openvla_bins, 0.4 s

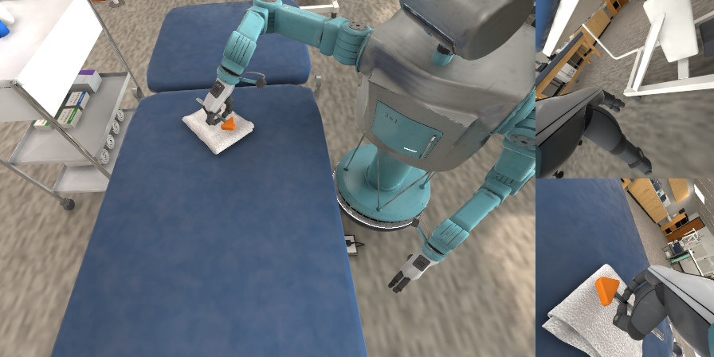R -148 -185 833, -4 38 92, -75 60 -28, 1, tips 18 35 106, 20 56 107, 6 45 63. L 455 322 903, 5 52 85, 68 -64 35, 96, tips 15 12 123, 21 -106 124, 4 -106 125. Camera 1402, -5 -53 -85

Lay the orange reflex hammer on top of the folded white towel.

128 131 135 128 129 130 0 128 128 128 128 128 128 128 128 128 128 128 128 128 128 128 255 128 128 128 128 128 128 128 128 128
